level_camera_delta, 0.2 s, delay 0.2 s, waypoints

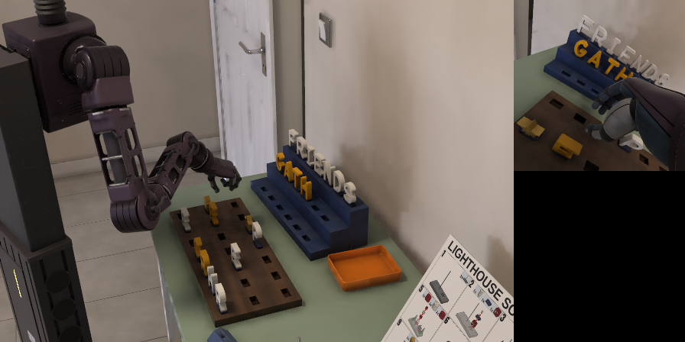R -129 931 1596, -1 98 20, 95 -6 32, 24, tips 13 21 105, 20 58 105, 5 58 105, -9 33 56, -18 32 50. Base. Camera 1063, -2 48 87, 100 4 0

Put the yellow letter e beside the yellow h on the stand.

R467546497502500501501t500500500i501500500m500501501r500500500l500500500 B499500500
